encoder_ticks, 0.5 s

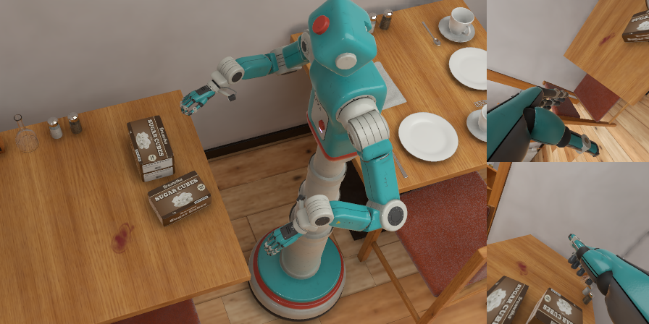R joints 3 33 -1 117 38 -50 23, 373 -167 1067, 36 39 -85, 93 -5 37, 0, tips 42 63 52, 15 53 69, 3 55 73, -9 52 70, -21 45 60. L joints -13 40 21 129 42 -81 11, 278 267 1049, 0 0 -100, -100 0 0, 63, tips 10 8 81, 14 -69 82, 3 -70 83, -8 -70 80, -19 -69 68. Torso joints 520. Camera 680 891 2547, -22 -50 -84, -94 33 5
2085,2418,2036,3381,2482,1475,2307,0,42,63,52,15,53,69,3,55,73,-9,52,70,-21,45,60,1903,2505,2286,3514,2522,1128,2175,63,10,8,81,14,-69,82,3,-70,83,-8,-70,80,-19,-69,68,520

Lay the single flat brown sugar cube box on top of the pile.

2085,2418,2036,3381,2481,1475,2308,0,42,64,52,15,53,69,3,56,73,-9,52,70,-21,45,60,1876,2519,2348,3469,2574,1154,2118,63,10,8,81,14,-69,82,3,-70,83,-8,-70,80,-19,-69,68,520
